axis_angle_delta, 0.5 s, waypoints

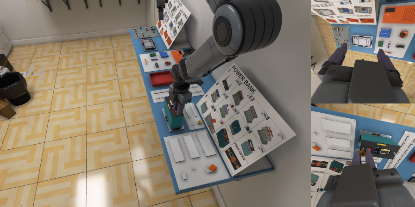R 48 -324 969, 1 0 -100, -8 100 0, 18. L 324 329 1114, 20 30 -93, -41 -84 -35, 94. Base. Camera -316 -783 1622, 32 60 -73, 88 -48 0

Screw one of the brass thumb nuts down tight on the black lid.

right position: 0.0 0.0 -1.3; gripper: 0.0
left position: 0.0 0.0 0.0
